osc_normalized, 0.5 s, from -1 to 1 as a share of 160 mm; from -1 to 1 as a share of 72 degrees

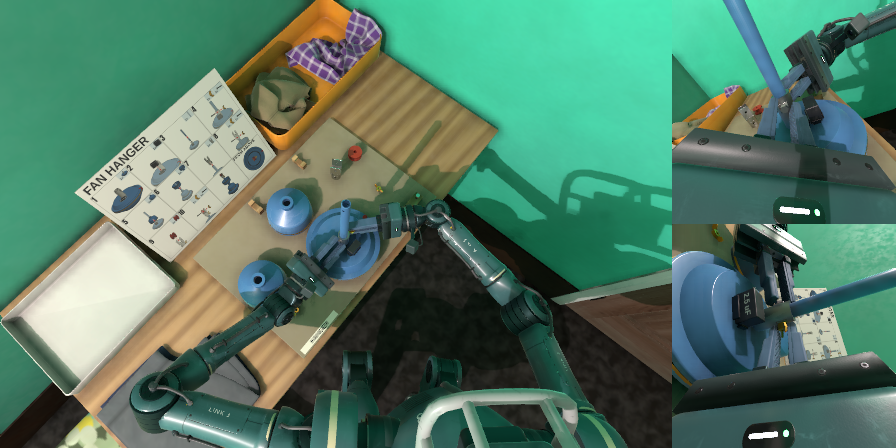R 500 203 116, -22 97 -11, 10 14 99, 12. L 455 237 119, 81 -59 1, -47 -65 -60, 18. Base. Camera 210 221 1059, 30 2 -95, 8 -100 0

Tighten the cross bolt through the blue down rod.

[0.000, 0.000, 0.000, 0.000, 0.000, 0.000, 1.00, -0.001, 0.001, 0.001, -0.438, 0.319, -0.006, 0.68, 0.000, 0.000, 0.000]
